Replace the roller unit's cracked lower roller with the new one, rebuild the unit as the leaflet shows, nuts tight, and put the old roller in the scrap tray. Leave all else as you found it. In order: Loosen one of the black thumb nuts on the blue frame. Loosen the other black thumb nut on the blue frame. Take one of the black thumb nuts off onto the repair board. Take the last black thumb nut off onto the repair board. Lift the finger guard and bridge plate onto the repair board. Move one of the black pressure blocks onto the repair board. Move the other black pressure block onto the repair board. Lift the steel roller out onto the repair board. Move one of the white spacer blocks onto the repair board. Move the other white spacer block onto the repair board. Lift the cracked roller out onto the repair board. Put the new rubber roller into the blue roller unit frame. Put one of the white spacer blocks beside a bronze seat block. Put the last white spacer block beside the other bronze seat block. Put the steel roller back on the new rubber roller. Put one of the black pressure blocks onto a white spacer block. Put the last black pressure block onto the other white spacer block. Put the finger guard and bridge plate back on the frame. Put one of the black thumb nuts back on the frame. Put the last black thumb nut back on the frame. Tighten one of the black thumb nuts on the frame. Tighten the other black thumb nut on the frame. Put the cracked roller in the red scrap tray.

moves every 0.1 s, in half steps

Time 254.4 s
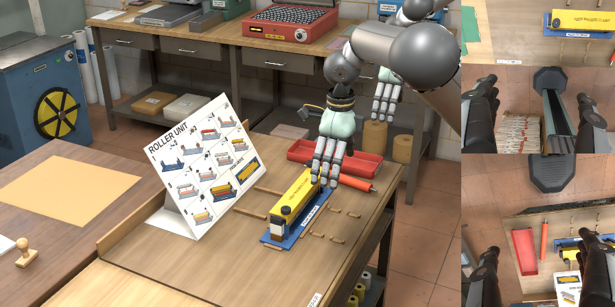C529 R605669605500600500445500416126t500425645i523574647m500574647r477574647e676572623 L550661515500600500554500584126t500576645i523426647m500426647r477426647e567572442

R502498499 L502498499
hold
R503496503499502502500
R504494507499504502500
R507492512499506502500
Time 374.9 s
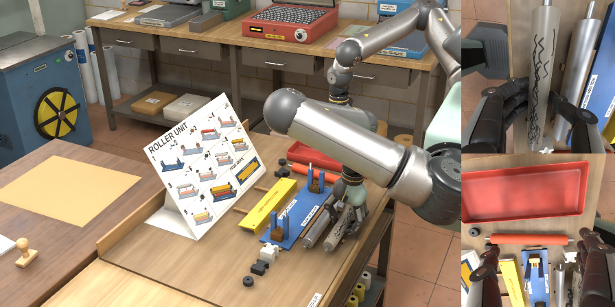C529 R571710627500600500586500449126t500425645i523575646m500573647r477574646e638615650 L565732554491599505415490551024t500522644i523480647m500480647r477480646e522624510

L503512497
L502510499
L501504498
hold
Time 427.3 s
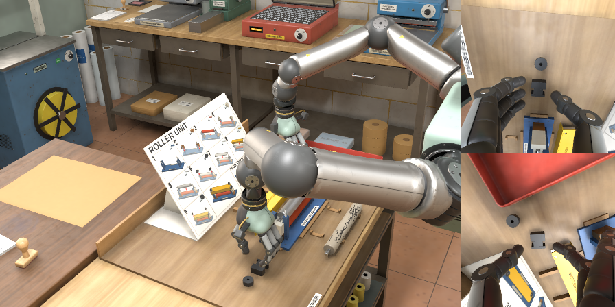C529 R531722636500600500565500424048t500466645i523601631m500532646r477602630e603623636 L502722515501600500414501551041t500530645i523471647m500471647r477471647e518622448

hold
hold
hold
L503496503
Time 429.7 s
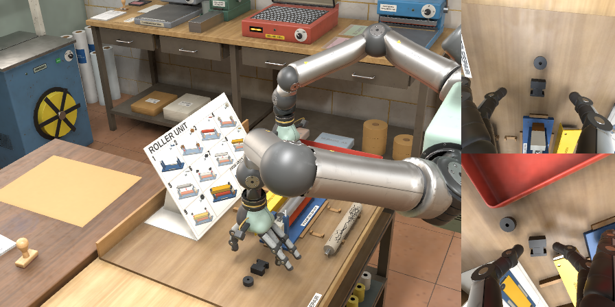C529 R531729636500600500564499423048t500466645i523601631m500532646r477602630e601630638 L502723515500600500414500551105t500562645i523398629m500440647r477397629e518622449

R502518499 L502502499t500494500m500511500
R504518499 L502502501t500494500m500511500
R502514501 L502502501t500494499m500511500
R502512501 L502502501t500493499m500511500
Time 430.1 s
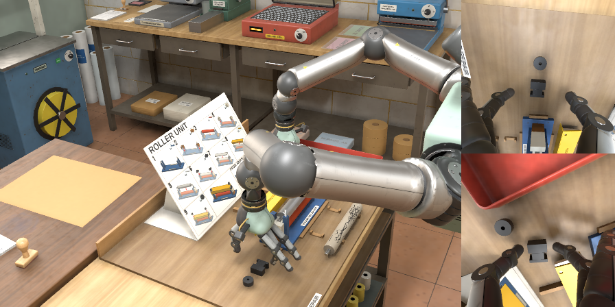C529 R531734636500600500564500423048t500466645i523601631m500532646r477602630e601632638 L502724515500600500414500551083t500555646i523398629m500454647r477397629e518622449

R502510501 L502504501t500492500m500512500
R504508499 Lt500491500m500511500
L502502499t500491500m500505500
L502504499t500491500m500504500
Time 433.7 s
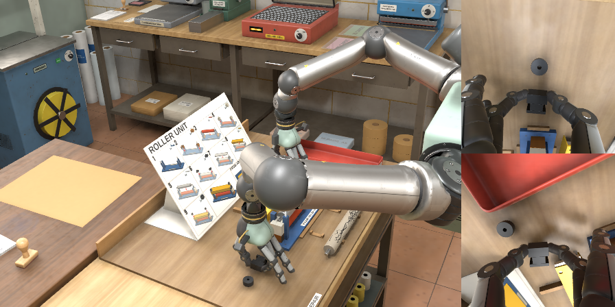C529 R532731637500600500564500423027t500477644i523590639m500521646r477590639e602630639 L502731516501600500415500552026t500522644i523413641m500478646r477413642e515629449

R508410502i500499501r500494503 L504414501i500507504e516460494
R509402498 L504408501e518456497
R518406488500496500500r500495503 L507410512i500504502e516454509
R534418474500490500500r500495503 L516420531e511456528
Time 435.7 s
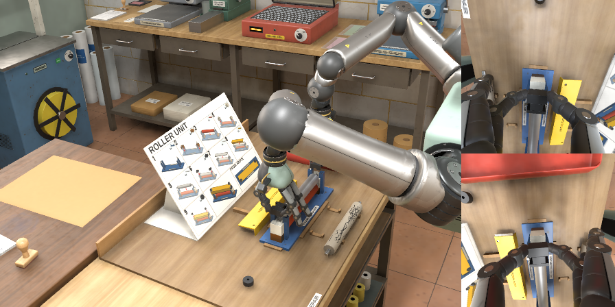C529 R555712609500600500586500449027t500477644i523587641m500521646r477580645e617615642 L517712545500600500414500551026t500522644i523421645m500478646r477415643e518614476

R502510501 L502510499
hold
hold
hold
hold
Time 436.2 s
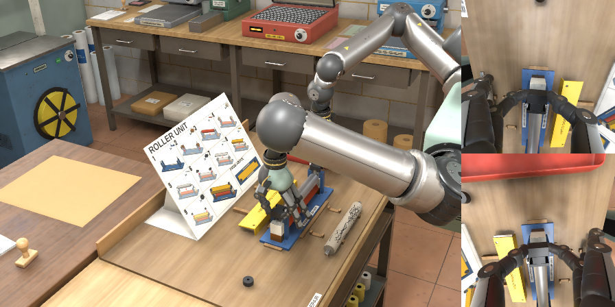C529 R555714609500600500586500449027t500477644i523587641m500521646r477580645e616616642 L517713545500600500414500551026t500522644i523421645m500478646r477415643e517615476

L502498499
hold
hold
L502498499
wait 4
R501502498498500501500 L501502498502498499500
R501504498495500503500 L499506498503498497500
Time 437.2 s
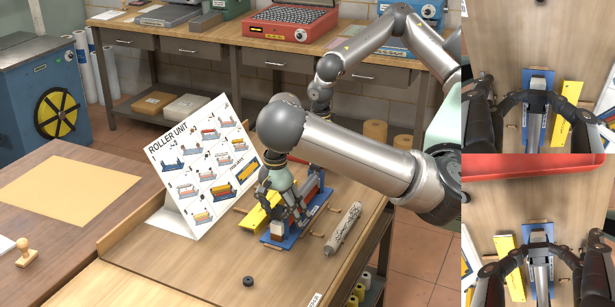C529 R555714609500600499586500449027t500477644i523587641m500521646r477580645e617616642 L517714545501600501414500551026t500522644i523421645m500478646r477415643e517615475

R502506499 L501506496
R502506499 L502504499
R502506499 L502504499
R502506499 L501506498
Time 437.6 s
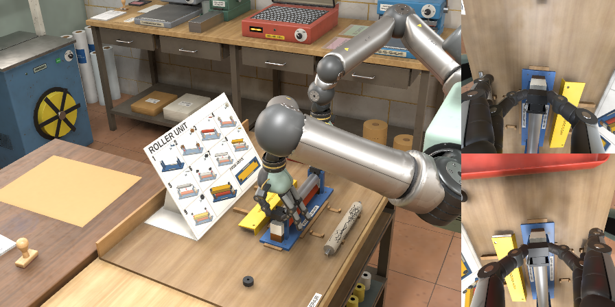C529 R555715609499600498586500449027t500477644i523587641m500521646r477580645e617618643 L517715545502600501414501550026t500522644i523421645m500478646r477415643e517616475

R502506499 L501506498
R502506499 L502506499
hold
L502500499
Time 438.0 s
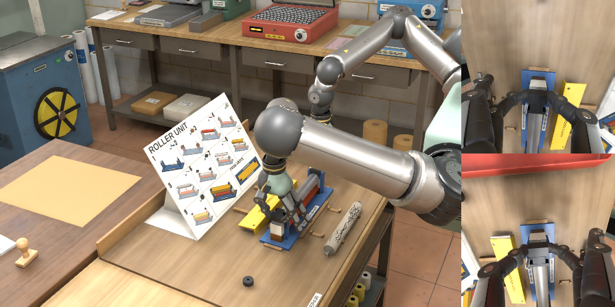C529 R555717609499600498586500449027t500477644i523587641m500521646r477580645e617618644 L517716545502600501414501550026t500522644i523421645m500478646r477415643e516617475

hold
hold
R502504499 L501504498
R501512498 L501510498
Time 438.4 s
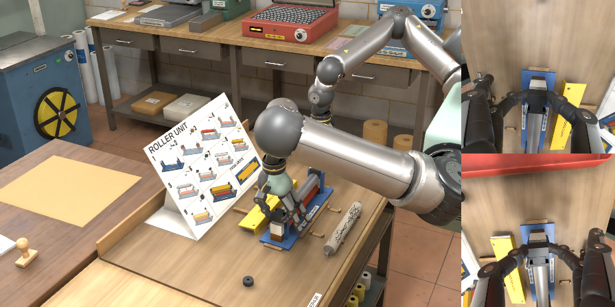C529 R555717609499600498586500449027t500477644i523587641m500521646r477580645e617619644 L517717545502600501414501550026t500522644i523421645m500478646r477415643e516617475

R501514498 L501512498e498504506
R502510499 L501510498e498502506
R502504499 L502506499e499502504
hold
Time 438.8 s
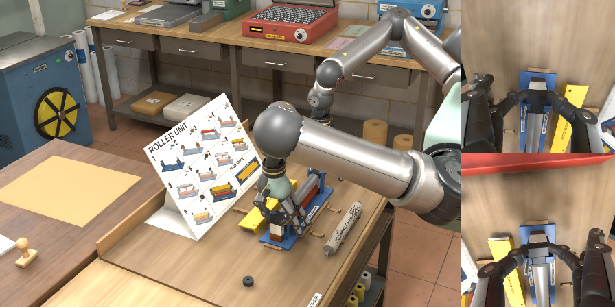C529 R555719609499600498586500449027t500477644i523587641m500521646r477580645e616620644 L517719545502600501414501550026t500522644i523421645m500478646r477415643e516618476

hold
L501500498
Rt500526489i500501499m500461479r500500499 Lt500475489i500501500m500540478r500497498
Rt500509497m500485495r500500499 Lt500491497m500516495r500499499
Rt500499500i500501500m500500501r500501500 Lt500501500i500499500m500500501r500499500
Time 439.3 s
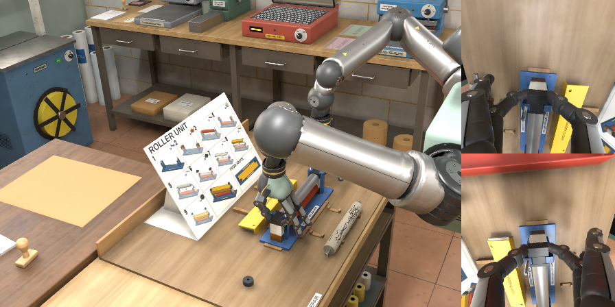C529 R555719609499600498586500449027t500477644i523586642m500522646r477579645e616620644 L517719545502600501414501550027t500523644i523422645m500477646r477416643e516618476

Ri500502499r500501500 Li500499500
Rm500501500 Lm500499500r500498499
Rt500500499 Lt500501500
Rt500498500m500502499 L502498499t500503500i500497499m500498499r500497498
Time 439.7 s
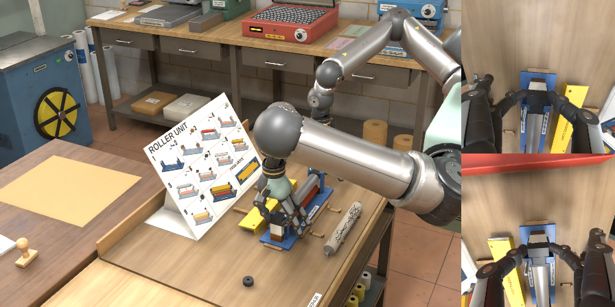C529 R555720609499600498586500449032t500474644i523588641m500524646r477580645e616620644 L517719545502600501414501550032t500525644i523421645m500475647r477415642e516618476

Rt500492500i500505497m500507499r500507496 Lt500508500i500490495m500494499r500493495
Rt500490501i500506495m500509500r500513492 Lt500513500i500484490m500490499r500490493
Rt500492501i500512491m500507500r500517489 Li500485490m500490500r500492494
Rt500497501i500510492m500503501r500513491 Li500488491r500487490
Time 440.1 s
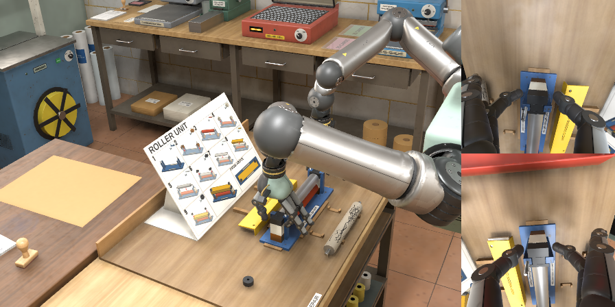C529 R555720609499600498586500449048t500466644i523593637m500532646r477593637e616620644 L517719545502600501414501550052t500535644i523406636m500466646r477409639e516618476

Rr500511492 Li500491493r500491493
Ri500505496 Lt500501501i500494495
Ri500505496r500505496
R502498501 L501498496i500498498r500496497
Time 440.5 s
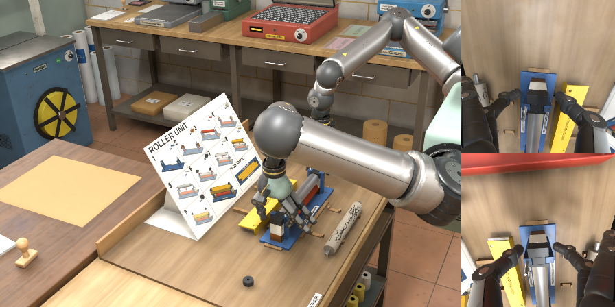C529 R555720609499600498586500449048t500466645i523601630m500532647r477602630e616620644 L517719545502600501414501550056t500537645i523399630m500464646r477402633e516618476

R506492508 L490490485r500496496
R513488514 L478482473500502500500
R517484519e519490505 L474482480500512500500
R520482524e525486507 L472488496500524500500i500497497
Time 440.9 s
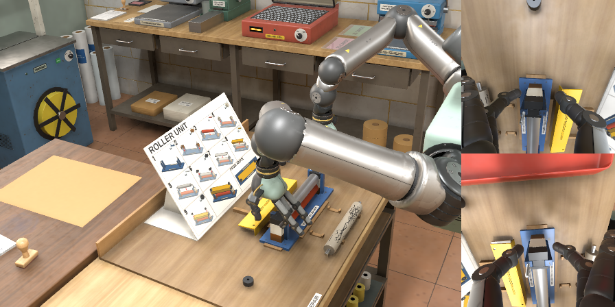C529 R557717612499600498586500449048t500467645i523602630m500532647r477603629e619619645 L512716541502600501417501556056t500537645i523399631m500464646r477398630e516617472

R527480530 L468492510499530502500
R535482532501500498500 L465494515499534502500
R540482536502500499500 L466494519499534502500
R540480536 L465498521499534504500
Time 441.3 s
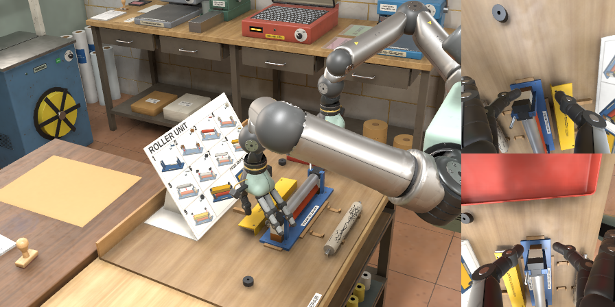C529 R563714619500600499586500449048t500467645i523602630m500532647r477603629e628617648 L505715545501600500431501572056t500537645i523399631m500464646r477398629e517616476

R538480534 L465504530499534504500
R534482528502500499500 L464508540499534502500
R525486523 L465516552500536500500e497522563
R515492514 L469524560502534501500e497532570
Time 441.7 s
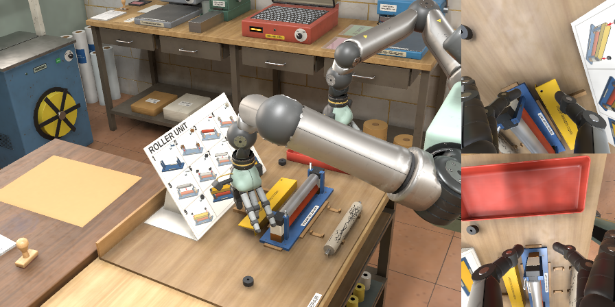C529 R571710626500600500586500449048t500467645i523602630m500532647r477603629e636616651 L496718555501600499455501589056t500537645i523399631m500464646r477398629e517617487

R509496507 L475528551502528501500e500530560
R504498501 L484528535501520502500
L493530519501510502500
L498536506
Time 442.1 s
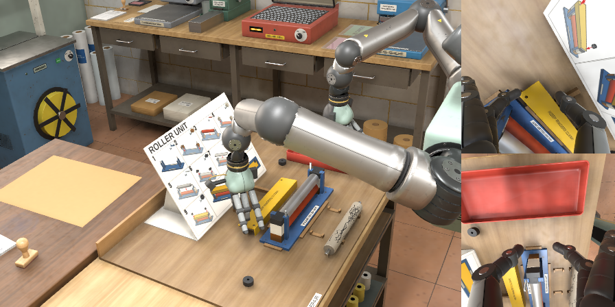C529 R571710626500600500586500449048t500467645i523602630m500532647r477603629e638616651 L493725563500600500467500594056t500537645i523399631m500464646r477398629e517623497

L500540500
L501538498
L501528498e490534506
L502518499500500500500e491532504
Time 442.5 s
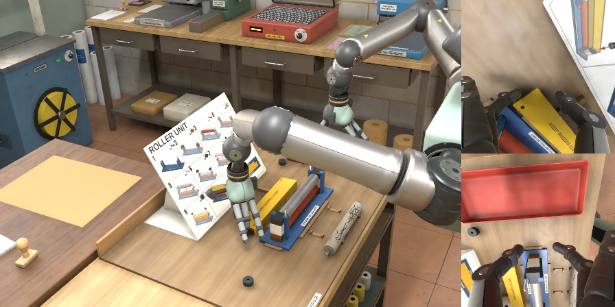C529 R571710626500600500586500449048t500467645i523602630m500532647r477603629e638617651 L493733563500600500467500594056t500537645i523399631m500464646r477398629e515628498

L502510499
L503502503
L505498505
L505498504
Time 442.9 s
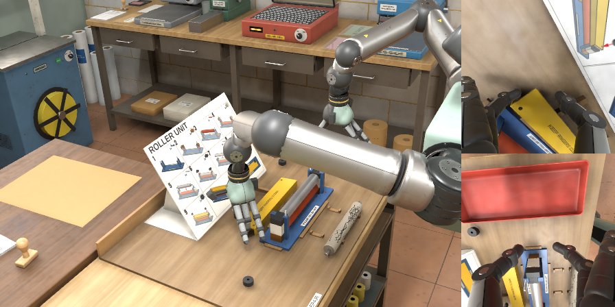C529 R571710626500600500586500449048t500467645i523602630m500532647r477603629e638616651 L493734564500600500467500594056t500537645i523399631m500464646r477398629e515631498

L506500502
L505500504
L505498504
L505498504
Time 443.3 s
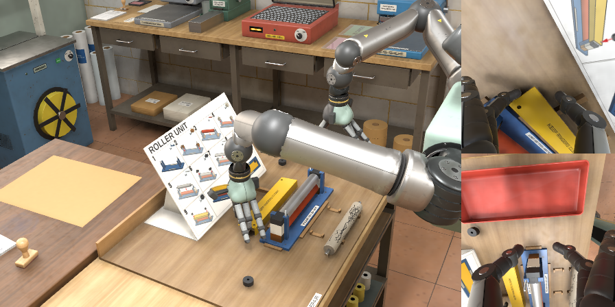C529 R571710626500600500586500449048t500467645i523602630m500532647r477603629e638616651 L494734565500600500467500594056t500537645i523399631m500464646r477398629e515631499

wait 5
L501498496
hold
hold
hold
hold
L502498499
hold
hold
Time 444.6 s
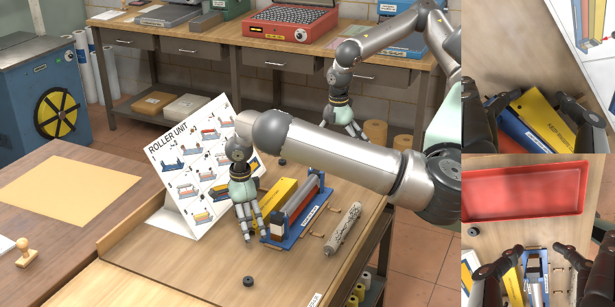C529 R571710626500600500586500449048t500467645i523602630m500532647r477603629e638616651 L494734565500600500467500594056t500537645i523399631m500464646r477398629e515631500

L499490496
L498478493
L500460494
L501444498
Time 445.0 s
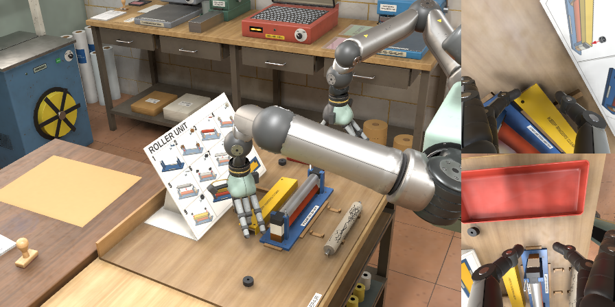C529 R571710626500600500586500449048t500467645i523602630m500532647r477603629e638616651 L494728565500600500467500594056t500537645i523399631m500464646r477398629e516628498

L506424508
L512416516500498500500
L515438521499486498500
L515470521497472497500
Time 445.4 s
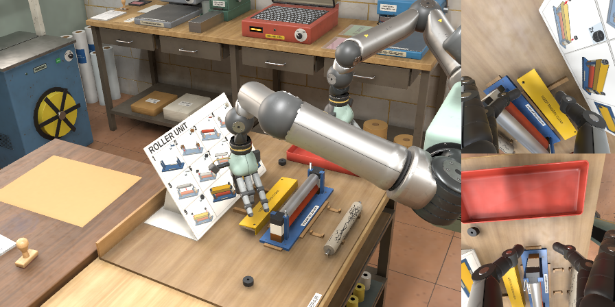C529 R571710626500600500586500449048t500467645i523602630m500532647r477603629e638616651 L496714568501600499460501592056t500537645i523399631m500464646r477398629e519621499

L516490523497468497500
L518494526497468497500
L519496528497468497500e517502542
L521496531497466497500e523496546
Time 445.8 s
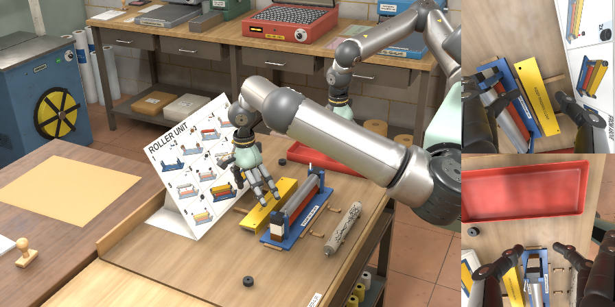C529 R571710626500600500586500449048t500467645i523602630m500532647r477603629e638616651 L499713573503600497441504581056t500537645i523399631m500464646r477398629e521622507

L522496531496466499500e521504545
L522498531496466499500e517512542
L521500531497468497500e520510541
L519502530499470498500e520506539
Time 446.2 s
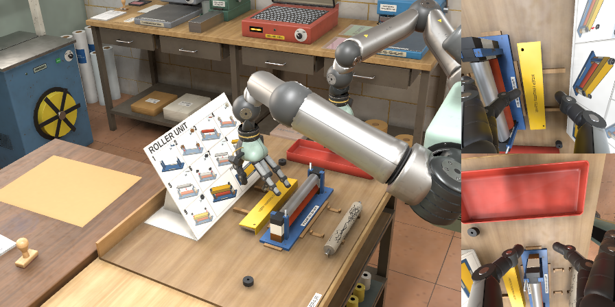C529 R571710626500600500586500449048t500467645i523602630m500532647r477603629e638616651 L504713582506600496421507561056t500537645i523399631m500464646r477398629e526622515

L524504534499474498500e521512543
L527508539499480498500
L527514539500488500500
L522516533500496500500
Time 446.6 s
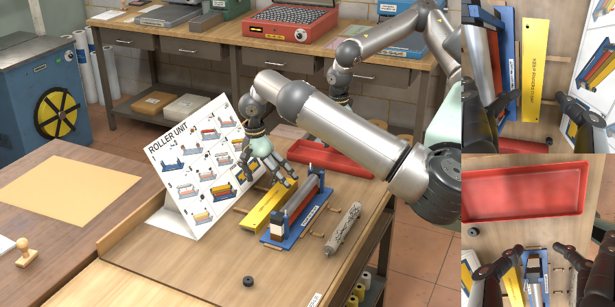C529 R571710627500600500586500449048t500467645i523602630m500532647r477603629e638616651 L510715590507600495414509551056t500537645i523399631m500464646r477398629e530625523

L514508518
hold
hold
hold
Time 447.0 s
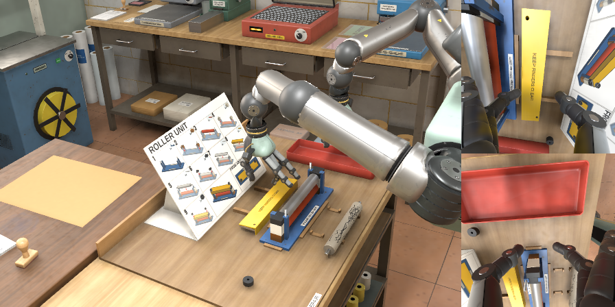C529 R571710626500600500586500449048t500467645i523602630m500532647r477603629e637616651 L511716592508600495414509551056t500537645i523399631m500464646r477398629e532626526

hold
hold
Lt500502500i500498498m500499501r500501501
Lt500512503i500505504m500489503r500507506
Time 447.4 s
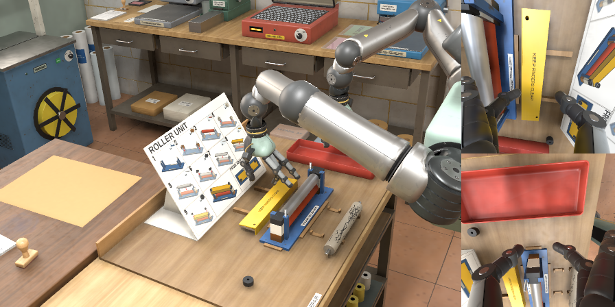C529 R571710626500600500586500449048t500467645i523602630m500532647r477603629e638616651 L511716592508600495414509551056t500537645i523399631m500463646r477398629e532626526

Lt500522504i500516511m500478503r500518513
Lt500532501i500518512m500468500r500524515
Lt500529498i500519510m500476498r500522512
Li500511504m500482497
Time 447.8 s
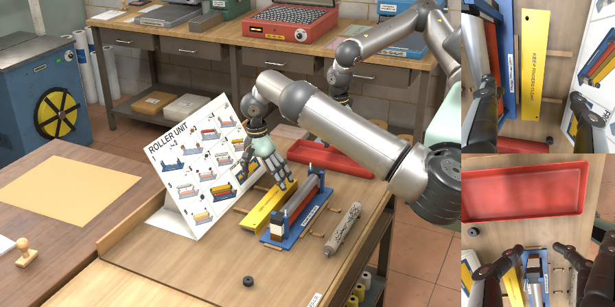C529 R571710626500600500586500449048t500467645i523602630m500532647r477603629e638616651 L511716592508600495414509551119t500569648i523424647m500432648r477422645e532626526

Lt500511497
hold
Lt500502499
L504506495t500497499i500502499m500504500r500505500
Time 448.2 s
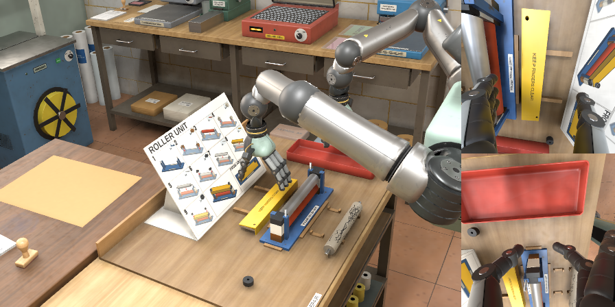C529 R571710626500600500586500449048t500467645i523602630m500532647r477603629e638616651 L511716592508600495414509551126t500575646i523426647m500426647r477426646e532626526

L511518491501500502500t500493500i500507500m500507500r500508501
L516528488503500505500t500491499i500510500m500510500r500510500
L516532488t500490499i500511500m500510499r500510500
L513532489501500502500t500491500i500510500m500511500r500511500
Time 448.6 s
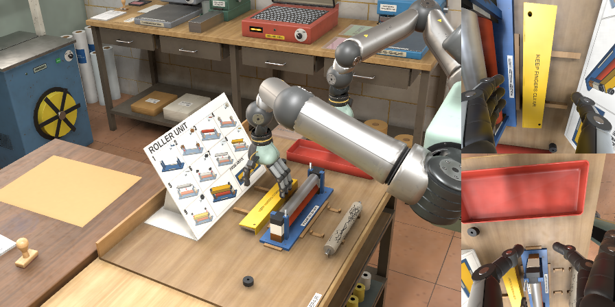C529 R571710626500600500586500449048t500467645i523602630m500532647r477603629e638616651 L513722590505600497414506551109t500565645i523438647m500438647r477438647e528628523

L513530491501500502500t500492500i500511500m500511500r500511500
L508528492t500494500i500511500m500511500r500511500
L508528492t500494500i500511500m500511500r500511500
L506526493t500494500i500511500m500511500r500512500
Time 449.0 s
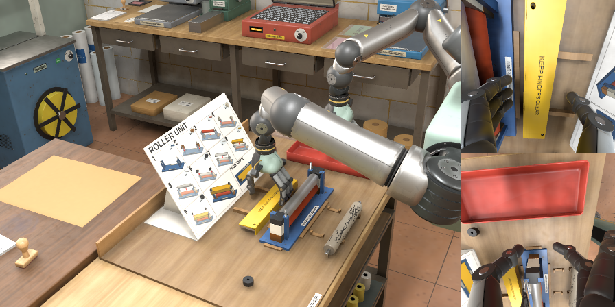C529 R571710626500600500586500449048t500467645i523602630m500532647r477603629e638616651 L515729589505600497414506551089t500557646i523451647m500451647r477451647e526632522

L504524495t500492499i500505500m500505500r500505500
L501520496t500491499i500505500m500505500r500505500
L503516497t500490500i500504500m500504500r500503500
L503512497t500497500i500501500m500501500r500501500
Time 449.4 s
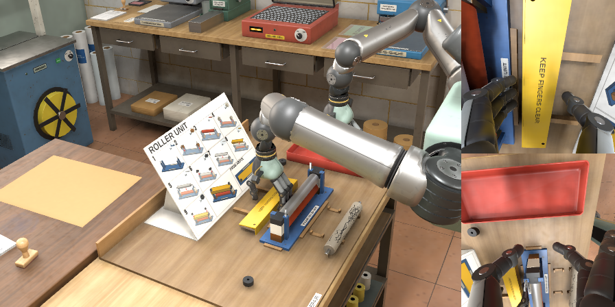C529 R571710626500600500586500449048t500467645i523602630m500532647r477603629e638616651 L515733589505600497414506551074t500549645i523457647m500457647r477457647e526634522

L501512496t500492500i500506500m500506500r500506500
L501508498t500501500i500501500m500501500r500501500
Lt500498500i500501500m500501500r500501500
Lt500497500i500501500m500501500r500501500
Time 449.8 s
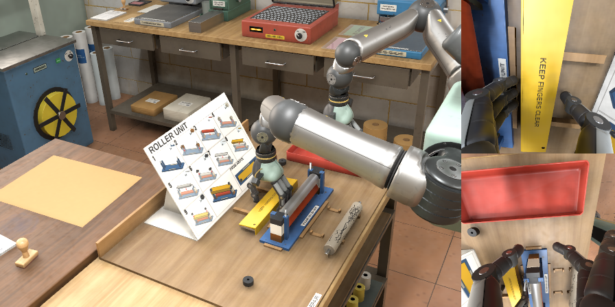C529 R571710626500600500586500449048t500467645i523602630m500532647r477603629e638616651 L515735589505600497414506551070t500547645i523459647m500459647r477459647e526636522

Lt500483498i500508499m500508499r500508499
Lt500499500i500499500m500499500r500499500
Lt500499500i500501500m500501500r500501500
Lt500501500i500503500m500503500r500502500
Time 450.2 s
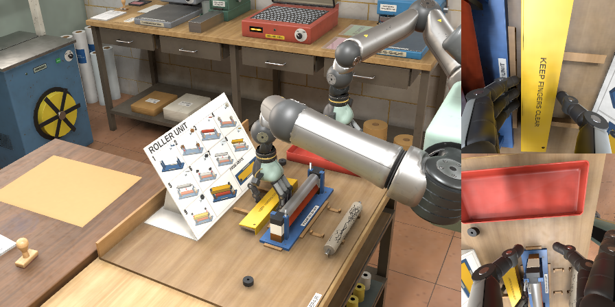C529 R571710626500600500586500449048t500467645i523602630m500532647r477603629e638616651 L515735589505600497414506551062t500541645i523461647m500461647r477461647e525636522

Lt500495500r500505500
Lt500495500i500505500m500505500r500505500
Lt500495500i500505500m500505500r500505500
Lt500495500i500505500m500505500r500505500
Lt500495500r500505500
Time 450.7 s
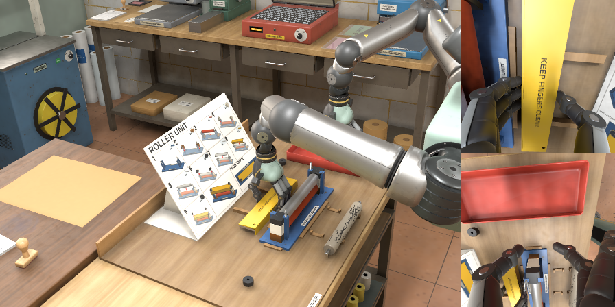C529 R571710626500600500586500449048t500467645i523602630m500532647r477603629e638616651 L515735589505600497414506551052t500537645i523467647m500467647r477467647e525636522

Lt500491498
Lt500481495i500508498m500508498r500508498
Lt500472491i500514497m500514497r500514497
hold
